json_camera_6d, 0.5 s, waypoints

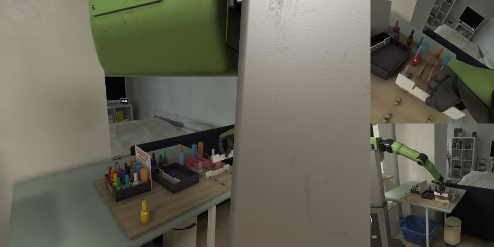R 193 148 965, -6 98 17, -61 -17 77, 0, tips 16 37 124, 24 51 125, 7 50 125, -10 43 56. Base. Camera 1310, 0 -98 -22
{"arm": {"position": [0.193, 0.148, 0.965], "rotation": [-0.788, 0.062, -0.613, -0.614, -0.170, 0.771], "gripper": 0.000, "thumb": [0.016, 0.037, 0.124], "index": [0.024, 0.051, 0.125], "middle": [0.007, 0.050, 0.125], "ring": [-0.010, 0.043, 0.056]}, "base": [0.000, 0.000, 0.000]}

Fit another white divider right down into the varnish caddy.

{"arm": {"position": [0.193, 0.145, 0.963], "rotation": [-0.789, 0.064, -0.611, -0.611, -0.175, 0.772], "gripper": 0.000, "thumb": [0.016, 0.046, 0.121], "index": [0.022, 0.047, 0.123], "middle": [0.006, 0.045, 0.122], "ring": [-0.010, 0.043, 0.056]}, "base": [0.000, 0.000, 0.000]}
